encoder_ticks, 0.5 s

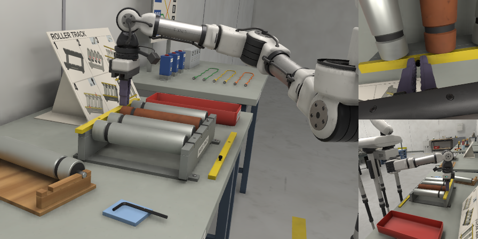R joints 60 104 -86 80 -78 96 17, 791 -187 100, 1 -1 -100, -9 100 -1, 9. Torso joints 527. Base. Camera 353 880 377, 24 -93 -27, -96 -27 9
2729,3227,1073,2962,1162,3144,2237,9,527,0,0,2048

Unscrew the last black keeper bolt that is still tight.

2727,3198,1108,2965,1130,3168,1506,0,527,0,0,2048
